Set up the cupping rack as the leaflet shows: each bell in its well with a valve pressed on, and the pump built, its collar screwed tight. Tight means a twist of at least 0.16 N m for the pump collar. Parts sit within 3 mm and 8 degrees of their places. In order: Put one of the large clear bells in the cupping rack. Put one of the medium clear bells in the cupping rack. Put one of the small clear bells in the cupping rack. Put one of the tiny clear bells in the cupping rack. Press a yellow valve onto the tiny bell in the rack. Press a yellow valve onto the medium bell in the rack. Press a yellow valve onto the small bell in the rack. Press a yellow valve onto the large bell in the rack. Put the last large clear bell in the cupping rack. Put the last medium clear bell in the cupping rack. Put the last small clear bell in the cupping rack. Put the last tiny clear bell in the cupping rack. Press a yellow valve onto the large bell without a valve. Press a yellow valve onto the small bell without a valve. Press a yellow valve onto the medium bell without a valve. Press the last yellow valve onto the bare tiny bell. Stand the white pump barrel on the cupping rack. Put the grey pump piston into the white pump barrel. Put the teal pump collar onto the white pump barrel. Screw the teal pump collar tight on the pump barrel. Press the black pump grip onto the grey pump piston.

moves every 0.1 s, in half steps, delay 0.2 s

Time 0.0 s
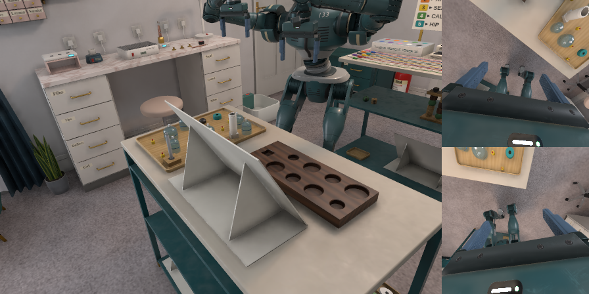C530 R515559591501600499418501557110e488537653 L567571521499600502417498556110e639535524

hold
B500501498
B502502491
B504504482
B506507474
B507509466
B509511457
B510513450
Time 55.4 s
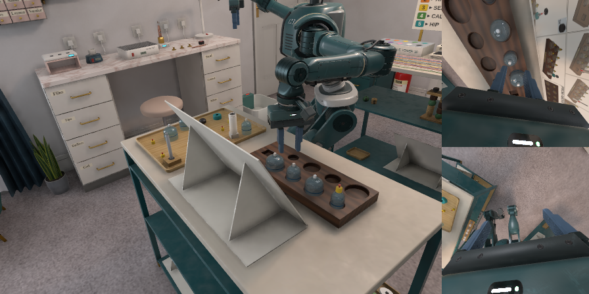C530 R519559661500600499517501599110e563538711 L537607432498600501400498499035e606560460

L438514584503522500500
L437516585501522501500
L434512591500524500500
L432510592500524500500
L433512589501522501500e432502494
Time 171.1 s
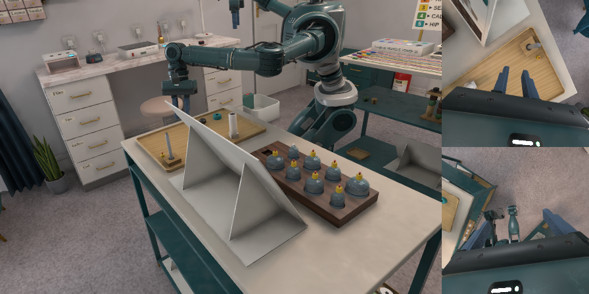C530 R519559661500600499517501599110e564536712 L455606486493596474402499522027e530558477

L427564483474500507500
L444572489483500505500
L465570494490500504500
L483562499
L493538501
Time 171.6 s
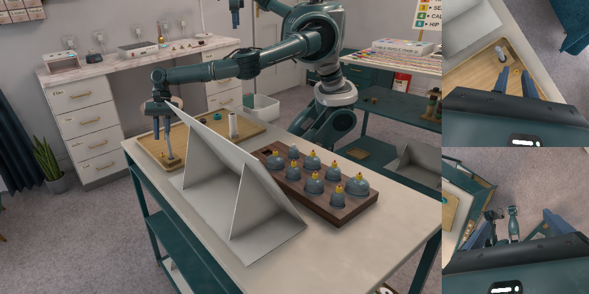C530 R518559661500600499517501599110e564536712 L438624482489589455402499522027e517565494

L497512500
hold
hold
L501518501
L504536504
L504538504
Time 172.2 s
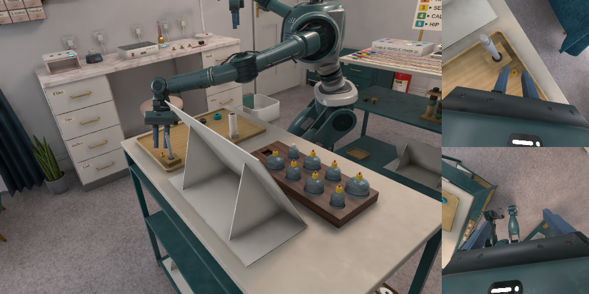C530 R519559661500600499517501599110e564536712 L437629482488588455403498522027e516568496

L500528503
L500516500
L500506500
hold
hold
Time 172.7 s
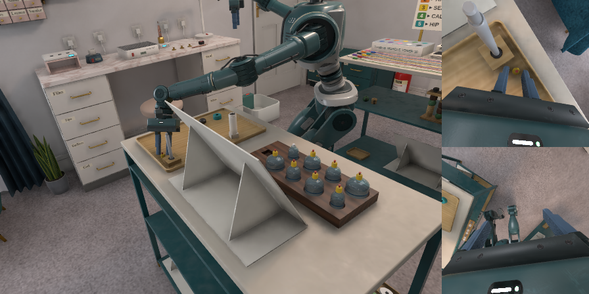C530 R519559661500600499517501599110e564536712 L438636483488588455403498522027e516571498

L500500500500500500479
hold
hold
hold
hold
hold
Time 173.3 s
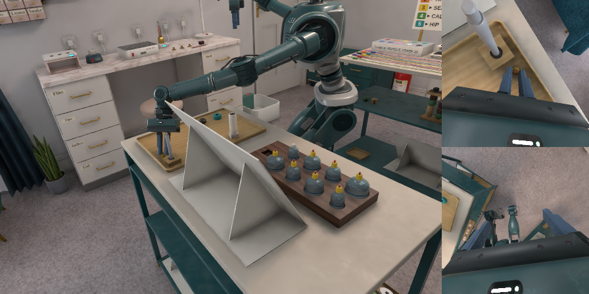C530 R519559661500600499517501599110e564536712 L438636483488588455403498522014e516571498

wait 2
L507470502
L517440504
L544430503500502500500
L572440504501504499500
L593460504501504499500
L607478507500504497500
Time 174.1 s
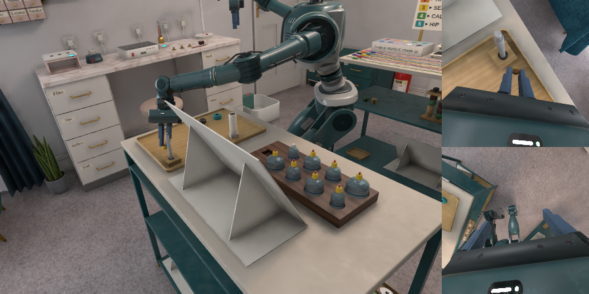C530 R519559661500600499517501599110e564536712 L445624484487588455403498524014e524564484

L610486505500504497500
L609488500501506499500
L611484493501506499500
L612482489500506497500
L613484484500506497500
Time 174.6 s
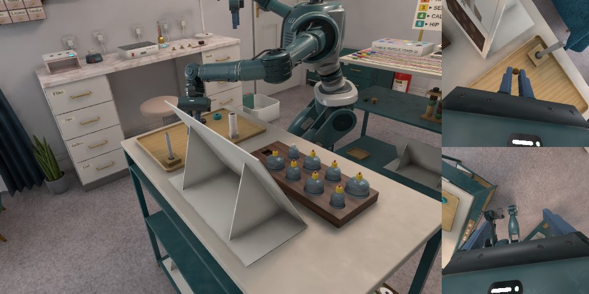C530 R519559661500600499517501599110e564536712 L474618485484588456404498529014e546561466

L611486476501506499500
L607484472501506499500
L606482471500506497500e614486479
L600482467500506497500e622492488
L596482463500506500500e629494501
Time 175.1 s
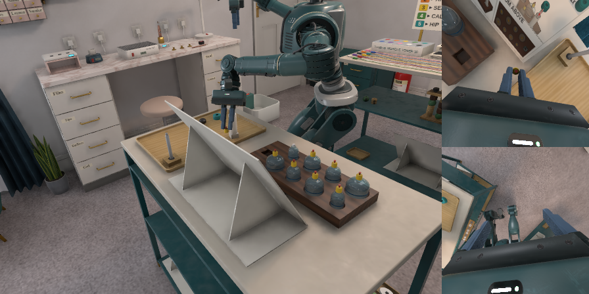C530 R519559661500600499517501599110e564536712 L507612478482588457407498536014e576556457

L595482459500506500500
L594484457500506497500
L594484452500506497500e638488544
L593484447500506500500e640494561
L591486446500506500500e630494573
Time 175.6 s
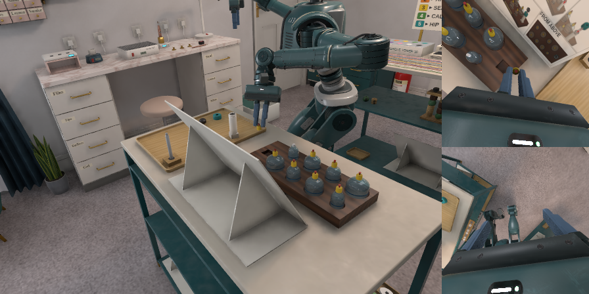C530 R519559661500600499517501599110e564536712 L533608467480589458409499541014e613554462

L583492451500504500500e606496574
L557510464
L529530481e524488524
L512526492e507486507
hold
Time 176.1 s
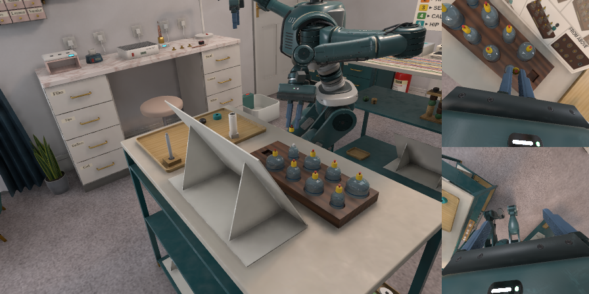C530 R519559661500600499517501599110e564536712 L551608456478588459410498544014e636552478

hold
hold
L499506501
L499514501
L497524500
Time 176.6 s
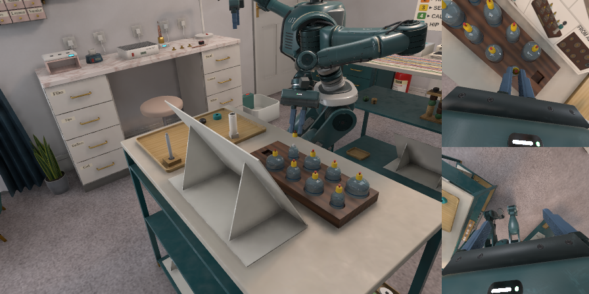C530 R519559661500600499517501599110e564536712 L552610456478588459410498544014e636551478

L499530499
L500528500
L500522500
hold
L500504500
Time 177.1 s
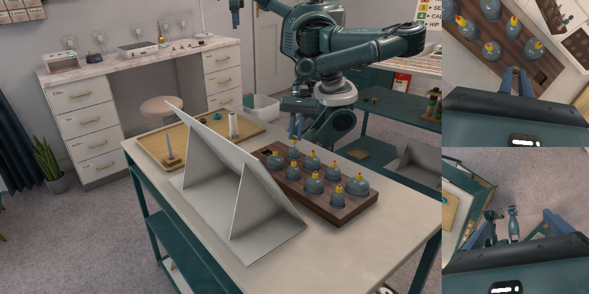C530 R519559661500600499517501599110e564536712 L551617456478588459410498544014e635552476

hold
hold
L500510500
L500516500
L499520499
L499520499
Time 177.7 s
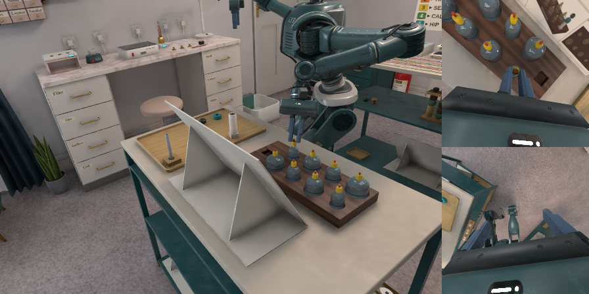C530 R519559661500600499517501599110e564536712 L551618456478588458410498544014e635553476

L500516500e493494495
L500514500
L500506500
L500502500e494482497
L500500500
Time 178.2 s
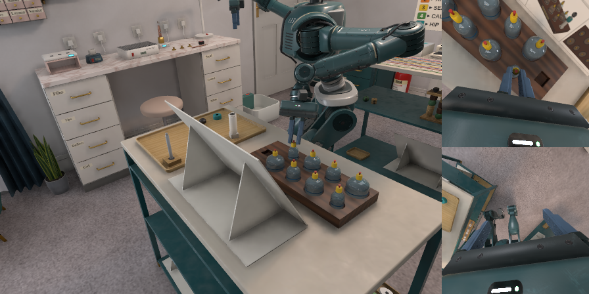C530 R519559661500600499517501599110e564537712 L551619456478588458410498544014e634552476

hold
hold
hold
L501500499500500500536
hold
hold
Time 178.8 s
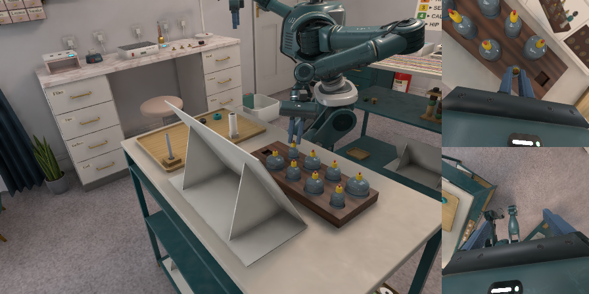C530 R519559661500600499517501599110e564536712 L551619456478588459410498544014e633549475

hold
hold
hold
hold
L500498500
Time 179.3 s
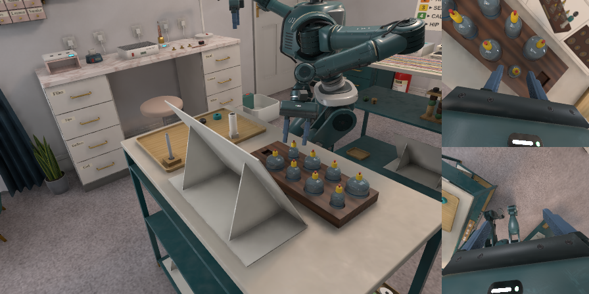C530 R519559661500600499517501599110e564536712 L551619455478588459410498544050e633549476

L500494503507500496500
L501488507519500491500
L500486508526500487500
L500488508530500486500
L498488510530500486500
L501484510530500486500e481500485
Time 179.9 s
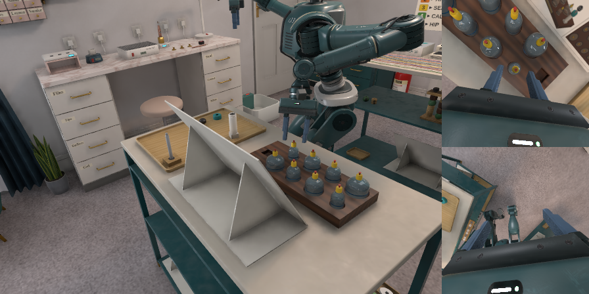C530 R519559661500600499517501599110e564536712 L551616457486596475410498544050e630546473

L501484510530500486500e477502483
L501482510529500487500e474502483
L489474524522504488500
L466458545510510493500
L448458564501514499500
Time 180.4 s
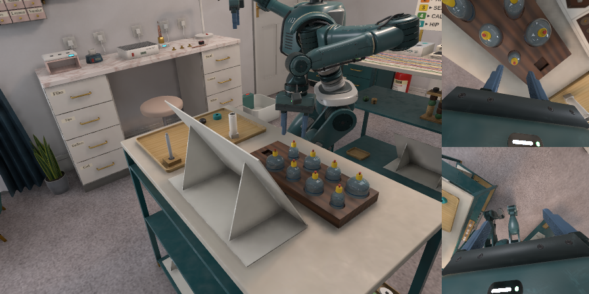C530 R519559661500600499517501599110e564536712 L551610459497600500410498544050e623545469

L436474575500518500500
L429488579500522500500e422514463
L426496579500524500500
L427498578501524501500
L429500579501526501500
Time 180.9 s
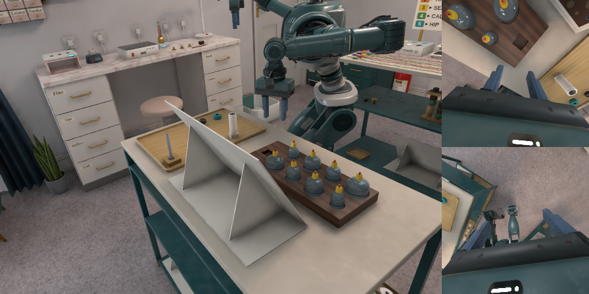C530 R519559661500600499517501599110e564536712 L535603478499600502419498558050e604547460

L429498576500524500500
L426498579500524500500
L427502580501522501500
L432506579501520501500
L445520561500516500500
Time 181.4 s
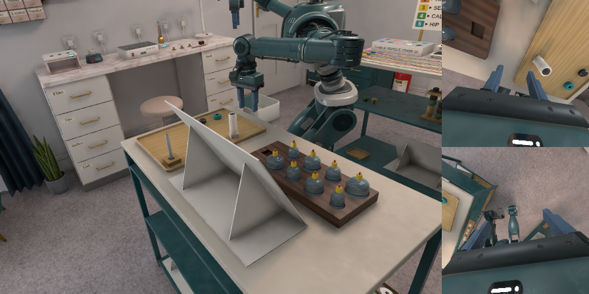C530 R519559661500600499517501599110e564536712 L515602500500600502434498575050e573554457

L466540537
L484540515
L496520504
hold
hold
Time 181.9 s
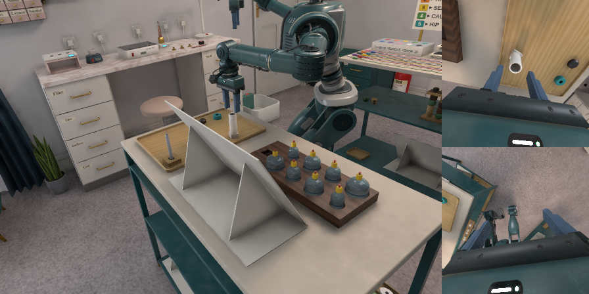C530 R519559661500600499517501599110e564536712 L505610511501600502441498581050e559559460

hold
L500520497
L502542496
L502550496
L500550500
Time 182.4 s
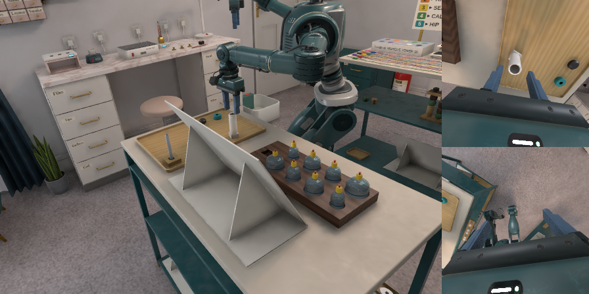C530 R519559661500600499517501599110e564536712 L505613511500600503441498581050e560560460

L499544501
L497536500
L500520500
L500506500
hold
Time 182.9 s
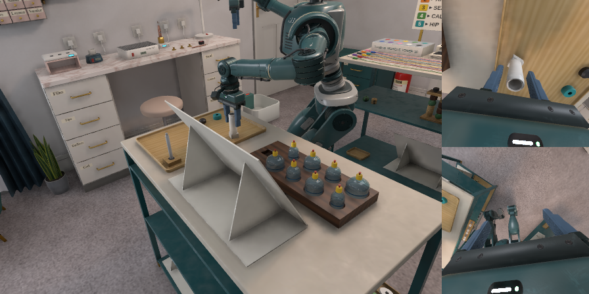C530 R519559661500600499517501599110e564536712 L505624511500600503441498581050e559561460

hold
L500500500500500500468
hold
hold
hold
hold
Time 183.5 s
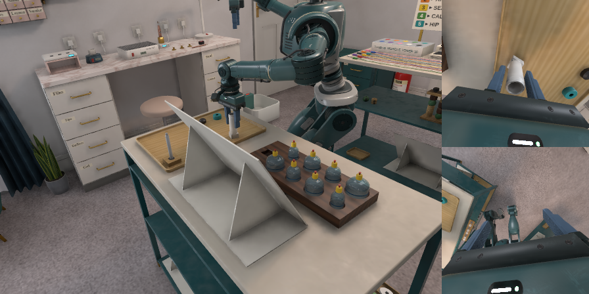C530 R519559661500600499517501599110e564536712 L505625511500600503441498581032e559561460

hold
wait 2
L499472496
L502444487
L517430468
L533434448500496500500
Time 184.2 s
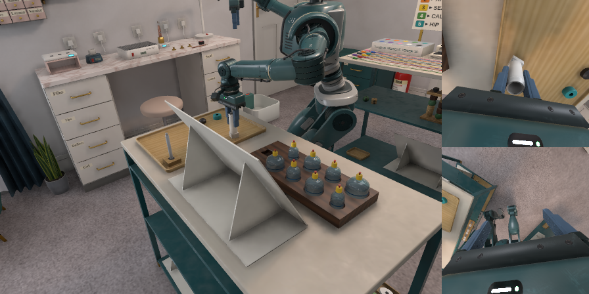C530 R518559661500600499517501599110e564536712 L505620510500600503441498581029e561560460

L544454433500488500500
L549476423500482500500e593468488
L552488414500482500500e595472497
L553494410500482500500e593472504
L555498412499482499500e585474509
